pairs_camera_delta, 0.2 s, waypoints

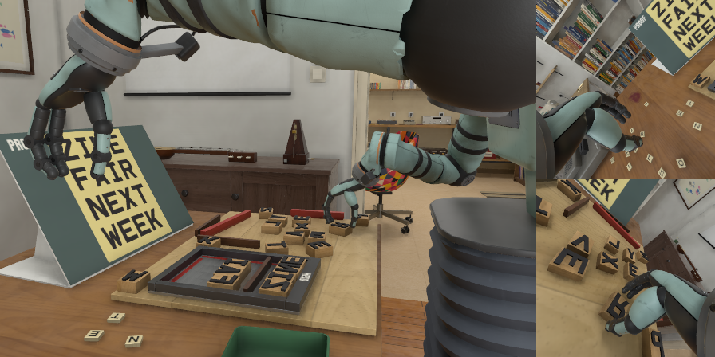R 174 102 983, 0 99 17, -77 -11 63, 50, tips 13 8 104, 18 70 105, 3 71 105. L -196 -12 423, 0 98 17, 96 5 -28, 34, tips 12 -16 105, 18 -63 105, 3 -63 105. Base. Camera 313, 0 -99 -17

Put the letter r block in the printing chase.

R: position x=+0 y=+8 z=+1 rotation rx=-0.1 ry=+0.0 rz=+0.1 grip=+1 thumb thumb_x=+0 thumb_y=+0 thumb_z=+0 index index_x=+0 index_y=+0 index_z=+0 middle middle_x=+0 middle_y=+0 middle_z=+0 | L: position x=+0 y=+0 z=+0 grip=+1 thumb thumb_x=+0 thumb_y=+0 thumb_z=+0 middle middle_x=+0 middle_y=+0 middle_z=+0 | base forward=+0 left=+0 turn_left=+0.0
